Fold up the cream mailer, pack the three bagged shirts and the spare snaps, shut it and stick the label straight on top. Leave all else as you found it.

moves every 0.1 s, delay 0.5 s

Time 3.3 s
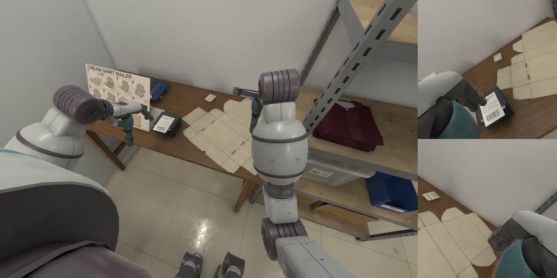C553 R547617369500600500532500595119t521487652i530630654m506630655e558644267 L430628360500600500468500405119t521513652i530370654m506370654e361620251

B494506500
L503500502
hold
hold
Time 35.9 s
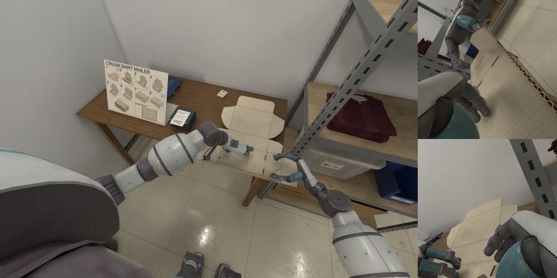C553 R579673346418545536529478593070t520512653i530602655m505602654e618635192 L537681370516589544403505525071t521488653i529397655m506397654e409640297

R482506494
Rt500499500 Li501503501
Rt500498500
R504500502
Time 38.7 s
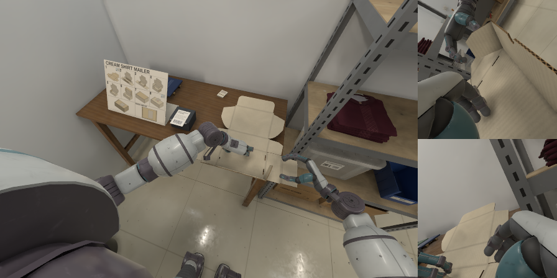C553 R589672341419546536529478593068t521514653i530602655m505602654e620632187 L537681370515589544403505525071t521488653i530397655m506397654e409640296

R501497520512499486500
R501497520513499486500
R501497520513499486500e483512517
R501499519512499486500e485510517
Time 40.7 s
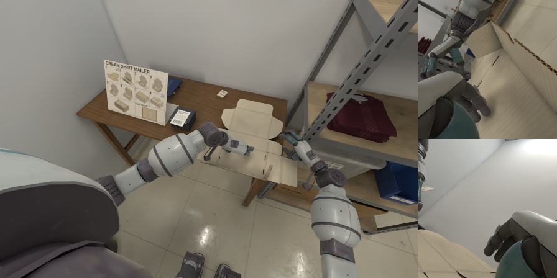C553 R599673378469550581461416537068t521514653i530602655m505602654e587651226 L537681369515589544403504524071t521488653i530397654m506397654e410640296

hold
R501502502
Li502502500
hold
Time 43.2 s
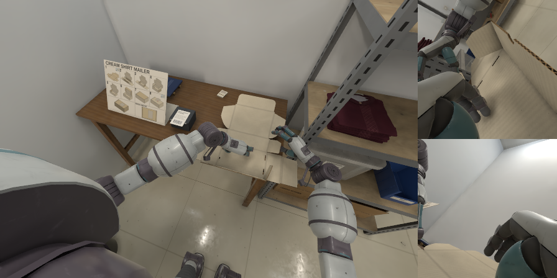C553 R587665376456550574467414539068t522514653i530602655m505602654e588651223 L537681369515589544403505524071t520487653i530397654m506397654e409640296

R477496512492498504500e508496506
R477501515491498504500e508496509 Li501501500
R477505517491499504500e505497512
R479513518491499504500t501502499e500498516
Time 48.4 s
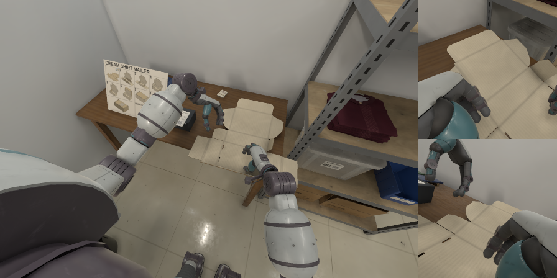C553 R546675352478592533509468594057t521520653i530597655m505597654e565656197 L506654391519581445437467429069t521487653i530397655m506397655e418633313

L492510512487486501500
L494513511487486501500
L496516508487487501500
L497518506487487501500
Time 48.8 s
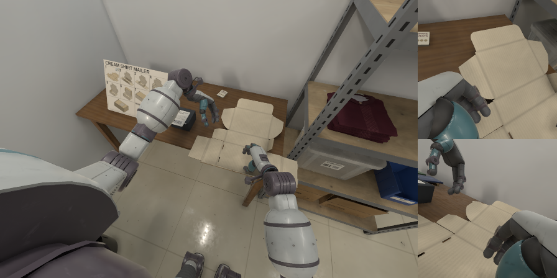C553 R546675352478592533509468594057t521520653i530597655m505597654e565656197 L501654397531568434454450427069t521487653i530397655m506397654e420631316

L499519503487486502500
L499518502487486502500
L499515502489489501500
L499508501494494500500
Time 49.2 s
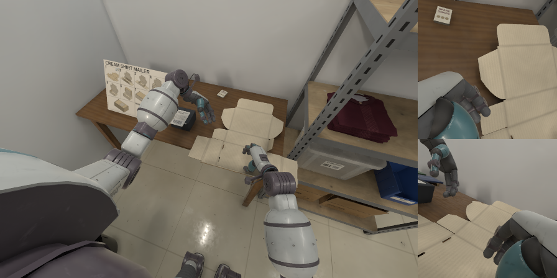C553 R546675352478592533509468594057t521520653i530597655m505597654e565656197 L500658401543556429467437430069t521487653i530397655m506397655e423631317

hold
hold
hold
hold
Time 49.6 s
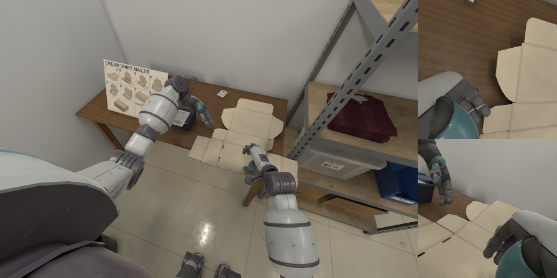C553 R546675352478592533509468594057t521520653i530597655m505597654e565656197 L500665402556543429481424438069t521487653i530397655m506397655e426632316

hold
R499499500
R499499499
hold
hold
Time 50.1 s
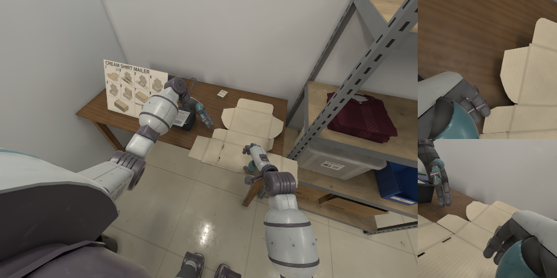C553 R546675352478592533509468594057t521520653i530597655m505597654e565656197 L500665402556543429481424438069t521487653i530397655m506397654e426632316

hold
R499507503e507499502 L500501501
R498513505501501499500e513498501 L500502502
R498513502506501498500e508498492 L501503503
R498508497511501497500e500498480 L501503503
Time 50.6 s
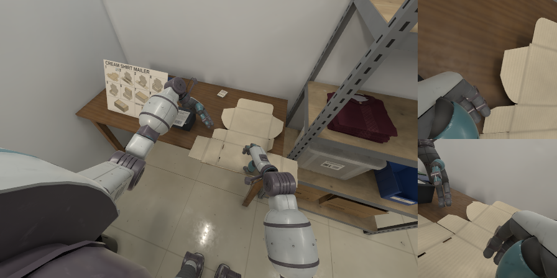C553 R546675351478592533509468594057t521520653i530597655m505597654e565656197 L500665402556543429481424438069t521487653i530397655m506397655e426632316

R498506493514500497500e495497475 L500503502500501500500
R498504494515500497500t500498500 L500501503
R499503494514499497500 L501502504
R499504495512499497500 L501504503
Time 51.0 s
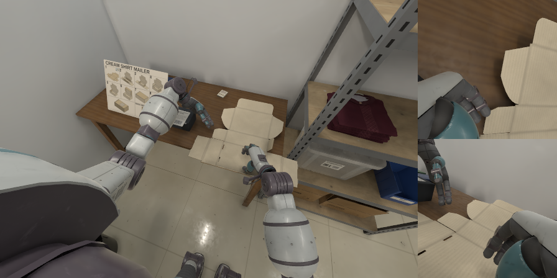C553 R545679353480590538509463593056t522520653i530597655m505597654e568656196 L500666403556543429481424438069t521487653i530397655m506397654e426632316

R500503497508500498500t500497500
hold
Rt500496501
hold
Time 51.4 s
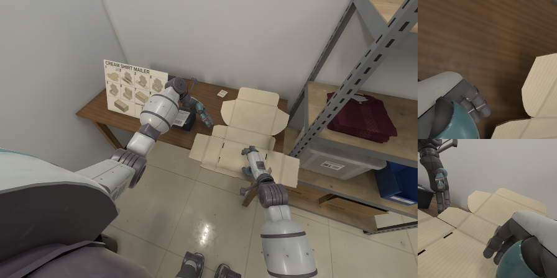C553 R545679351483583553507448585055t521521653i530597655m505597654e567655188 L500667404556543429480424439069t521487653i530397655m506397655e427631318

hold
hold
Rt499497500
R500501500t499497500 L501500500
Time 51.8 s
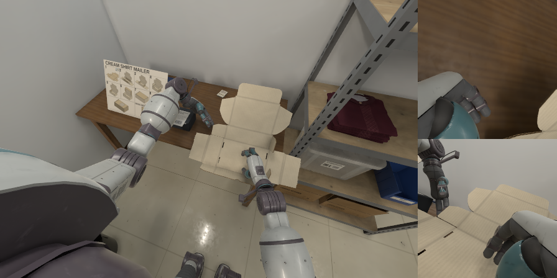C553 R545679351485580558506442581056t521520653i530597655m505597654e566654185 L500667404556543429480424439069t521487653i530397655m506397655e428631318

hold
hold
hold
L517502494499498499500
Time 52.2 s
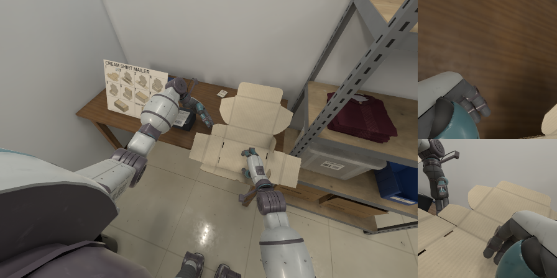C553 R545679351485580558506442581057t522519654i530597655m505597654e566654185 L500667404556543429480424439069t521487653i530397655m506397654e427631318

L534505487499496496500
L544506482498492493500
L542505483497489492500
L541504484497488491500
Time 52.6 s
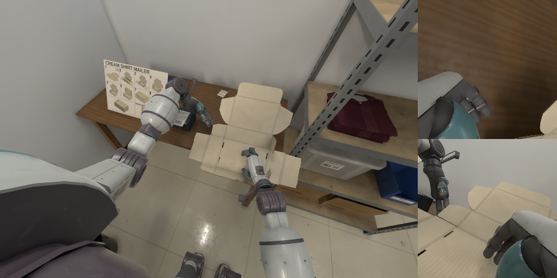C553 R545679351485580558506442581057t521519654i530597655m505597654e565654185 L500667404556543429480424439069t521487653i530397655m506397655e428631318

R500501501499500500500 L538505486497488490500t500498500i500502500m500502500e524520470
R501501503494500502500t499498499 L526507493498492493500t500495500i500505500m500505500
R502501504488500503500 L512508501t500495500i500505500m500505500
R502501506485500504500 L502506505t500495500i500505500m500505500
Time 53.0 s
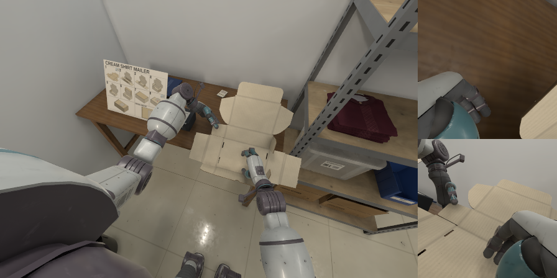C553 R545679351485580558506442581058t522519654i530597655m505597654e565654185 L518669398567535435481423439069t521487653i530397655m506397654e434638311

R501502505484500504500 Lt500496500i500505500m500505500
R501502505484500504500 Lt500496500i500505500m500505500
R501501505485500504500t499499501 Lt500497500
R501501505485500504500 Lm500501500
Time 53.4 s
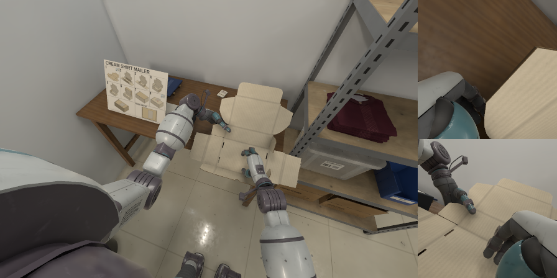C553 R545680352482585549508451587058t522519653i530597655m505597654e566655188 L527671397576528441480424438060t521482653i530402655m506402655e441643304

R502502505484500505500t500499501 Lt500492499i500506499m500503499
R502503505484500505500 Lt500499500i500501500m499500500
R502503505484500505500 Li500499500
R501504505484500506500
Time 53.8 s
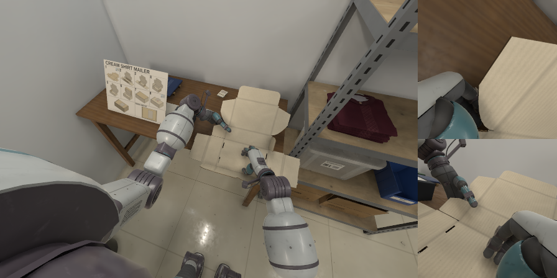C553 R545681353478592532510469595058t521519653i530597655m505597654e569656198 L527672397576528441480424438051t522478653i530407655m506407655e442643304

R501504505484500507500e517496532 Li500499500m500499500
R501505504484500507500t500499500m500500501e526493531 L500502502
R501507502484500506500t500501500e521493528 L501505502501500500500
R500508501489500504500e509497518 L499503499507500498500i500501500
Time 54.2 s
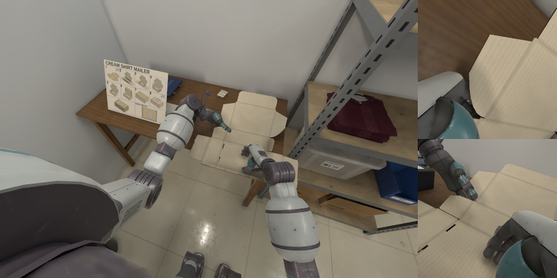C553 R546681354471595509512495599057t521520653i530597655m506597654e572656210 L527672397576528441481424438048t521476653i530407655m505408654e442643304

R499509499494500502500m499501503 L497500495514500497500
Rm499502504 L495499491517500496500
Rm499503505 L496496491518500495500
L497497491518500495500
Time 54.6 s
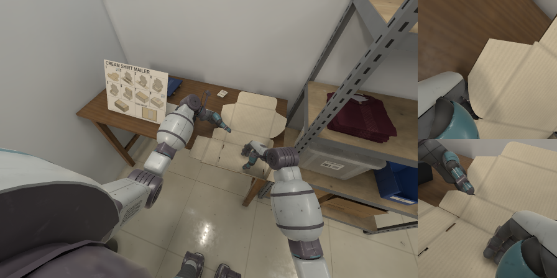C553 R546680355464593493512512599058t521518654i530597655m507596652e579654224 L527673397576529441480424438049t521476653i530407655m505407654e442643304

Rm498503504 L497499491518500495500
L497499491518500495500
Rm498504504 L496500490518500495500i500501500
R498511496m498505504 L496500491518500495500
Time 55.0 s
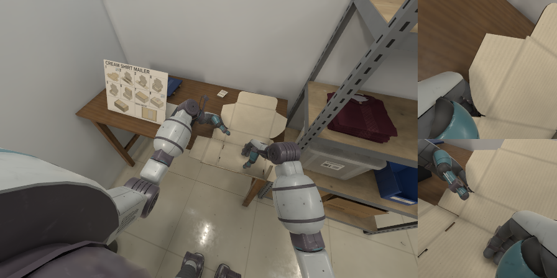C553 R547679356463592490512515598057t521519654i530597655m507595653e580653225 L526673394577538449477443421049t521477653i530407655m505407654e438647295

Rm498506504 L496502491518501495500e486505475
L497504491518501495500i500502500e479503479
L496506491518500496500e483503478
Rm498506503 L497508491518500495500
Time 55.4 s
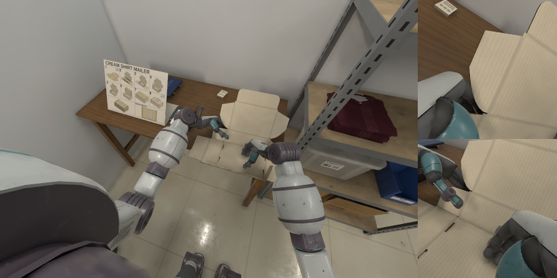C553 R546679355463592491512515598057t521519654i530597655m506595654e580653225 L524673391579545458474463411049t521477653i530407655m505407654e435652283

R498512497496500502500 L498507492518500495500
Rm498507503 L498508492518500495500
L497509492518501495500i500504499
Rm498508503 L497510493518501495500e498502484
